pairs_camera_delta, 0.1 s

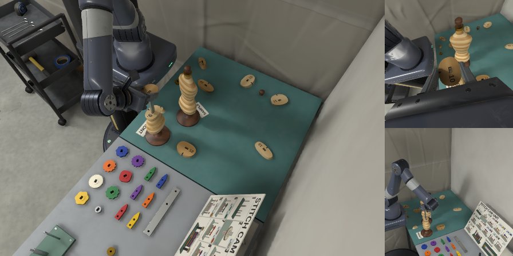R -148 -119 894, 41 -24 88, 85 45 -27, 52. Base. Camera 986, 1 -53 -85

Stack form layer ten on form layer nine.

position x=-1 y=+14 z=+23 grip=-6 | base forward=+0 left=+0 turn_left=+0.0
